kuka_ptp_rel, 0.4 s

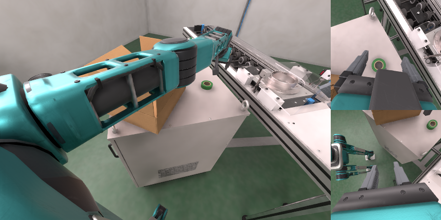R joints 120 53 -104 105 -50 73 -45, 419 -140 1093, -2 51 -86, 100 6 0, 43. L joints 86 -18 99 16 -105 -43 10, 770 126 929, 65 4 -76, 8 -100 1, 92. Torso joints 177. Camera 110 39 1252, 60 34 -72, 49 -87 0

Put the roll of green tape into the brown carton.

R: PTP_REL {A1 0.02, A2 0.04, A3 0.00, A4 0.08, A5 -0.02, A6 -0.02, A7 0.04}
L: PTP_REL {A1 -0.32, A2 -0.90, A3 5.13, A4 0.76, A5 -4.74, A6 0.59, A7 -0.49}
